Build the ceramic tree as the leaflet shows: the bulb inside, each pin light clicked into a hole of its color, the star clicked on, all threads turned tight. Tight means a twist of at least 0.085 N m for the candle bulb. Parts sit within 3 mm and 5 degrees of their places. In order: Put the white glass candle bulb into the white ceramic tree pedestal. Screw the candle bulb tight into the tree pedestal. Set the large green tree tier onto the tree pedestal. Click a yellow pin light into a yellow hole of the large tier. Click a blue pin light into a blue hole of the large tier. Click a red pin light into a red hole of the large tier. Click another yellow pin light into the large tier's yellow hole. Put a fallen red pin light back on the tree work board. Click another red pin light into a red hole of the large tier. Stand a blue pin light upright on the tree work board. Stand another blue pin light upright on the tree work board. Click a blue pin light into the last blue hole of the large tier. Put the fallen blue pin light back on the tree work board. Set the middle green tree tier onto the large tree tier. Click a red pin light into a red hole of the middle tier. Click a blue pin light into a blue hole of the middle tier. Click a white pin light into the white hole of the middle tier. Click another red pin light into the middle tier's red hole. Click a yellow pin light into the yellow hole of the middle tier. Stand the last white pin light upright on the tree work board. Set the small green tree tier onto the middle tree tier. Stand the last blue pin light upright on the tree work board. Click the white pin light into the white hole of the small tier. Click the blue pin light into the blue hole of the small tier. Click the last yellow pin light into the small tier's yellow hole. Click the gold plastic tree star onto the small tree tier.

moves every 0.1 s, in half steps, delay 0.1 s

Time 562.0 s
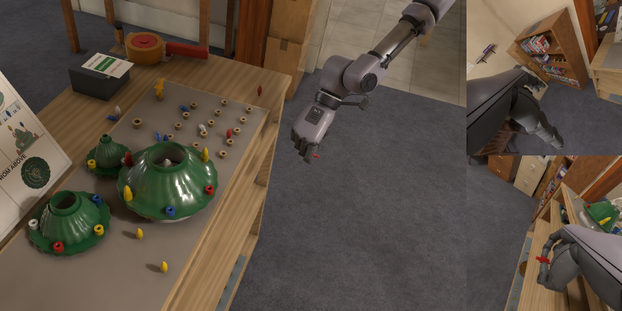C545 R560690444500600500439500420002t515533608i522556609m505545565r488542558l472539552e628590490 L602536267500600500579500561096t515512623i526395624m505394625r484394622l460398603e697464307

R470434504505508514500
R456444506509512520500
R449456511511514521500
R439466515511514523500
R435474524513514525500
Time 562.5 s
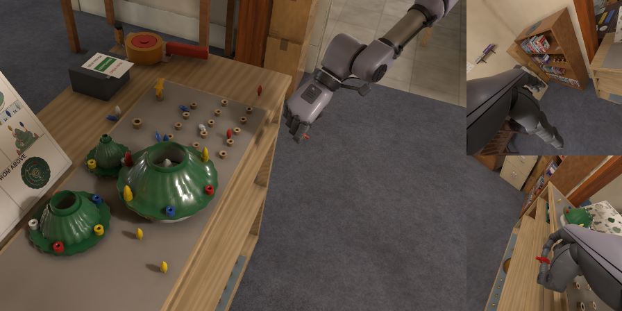C545 R550676446487599507433496426002t515533608i522556609m505545565r488542558l472539552e633587493 L602536267500600500579500561096t515512623i526395624m505394625r484394622l460398603e697464307

R436480530515516525500
R438486532515516525500
R440490537515514525500
R442494543515514523500
R447494553515514523500
